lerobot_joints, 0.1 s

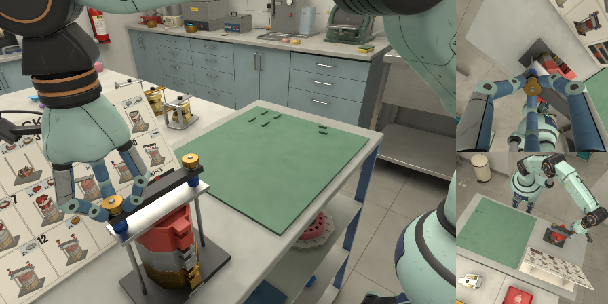R joints -54 38 55 -6 84 132, 365 491 224, 0 0 -100, 23 -97 0, 22, tips 0 -19 145, 17 10 146, -16 10 146. Torso joints 280. Base. Camera 49 588 476, 59 -61 -53, -74 -67 -5
{"j1.pos": -54.3, "j2.pos": 37.5, "j3.pos": 54.7, "j4.pos": -6.3, "j5.pos": 83.6, "j6.pos": 131.7, "grip.pos": 16, "thumb_x.pos": 0.0, "thumb_y.pos": -18.7, "thumb_z.pos": 145.5, "index_x.pos": 17.2, "index_y.pos": 9.7, "index_z.pos": 146.0, "middle_x.pos": -16.4, "middle_y.pos": 9.7, "middle_z.pos": 145.8, "t1.pos": 280.0, "forward.pos": 0.0, "left.pos": 0.0, "turn_left.pos": 0.0}

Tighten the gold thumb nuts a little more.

{"j1.pos": -54.3, "j2.pos": 37.5, "j3.pos": 54.8, "j4.pos": -6.2, "j5.pos": 83.5, "j6.pos": 133.1, "grip.pos": 5, "thumb_x.pos": 1.0, "thumb_y.pos": -2.0, "thumb_z.pos": 136.7, "index_x.pos": -10.8, "index_y.pos": 4.1, "index_z.pos": 131.0, "middle_x.pos": 5.2, "middle_y.pos": -5.8, "middle_z.pos": 130.8, "t1.pos": 280.0, "forward.pos": 0.0, "left.pos": -0.1, "turn_left.pos": 0.0}
